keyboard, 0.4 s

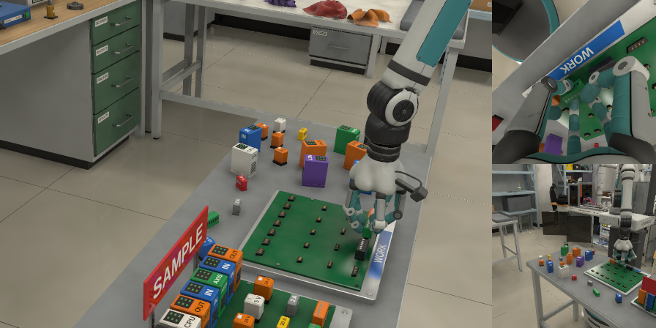R 290 646 1042, 1 100 -1, -94 1 34, 18, tips 0 -15 147, 26 -8 109, 11 15 147, -10 15 147, -25 -8 108. Base. Camera 685, 4 46 89, 100 -8 0

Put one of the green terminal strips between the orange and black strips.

> f8 j1 x14
